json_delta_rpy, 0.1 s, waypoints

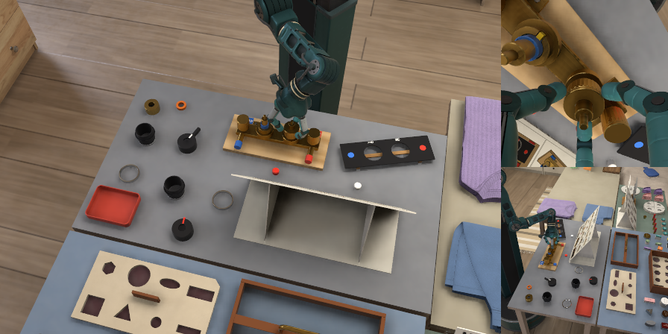R 198 264 81, 0 0 -100, -82 57 0, 44, tips 0 -31 152, 26 15 152, -27 15 152. Base. Camera 807 928 1321, -30 -43 -85, -79 61 -3

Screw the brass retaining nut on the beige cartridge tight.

{"arm": {"position": {"x": 0.6, "y": -0.1, "z": 0.1}, "rotation": {"roll": 0.0, "pitch": 0.0, "yaw": 0.1}, "grip": 0.32, "thumb": {"thumb_x": 0.0, "thumb_y": -1.6, "thumb_z": -0.3}, "index": {"index_x": 0.8, "index_y": 0.3, "index_z": -0.2}, "middle": {"middle_x": -1.1, "middle_y": 0.5, "middle_z": -0.5}}}
